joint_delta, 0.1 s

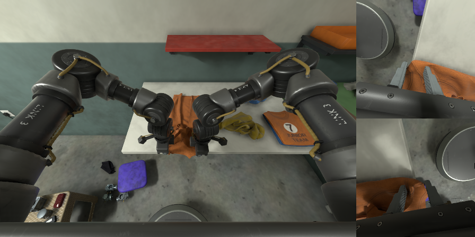R joints 96 10 -116 119 -67 -12 106, 421 -97 828, 10 0 -99, -99 -1 -10, 42. L joints 96 5 -115 114 -67 -10 106, 431 62 827, 10 0 -99, 99 0 10, 37. Torso joints 700. Base. Head 0 49. Camera 129 0 1393, 66 0 -75, 0 -100 0

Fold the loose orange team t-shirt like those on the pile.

R487501494490505488489490 L490500495495503490496493 B500500500
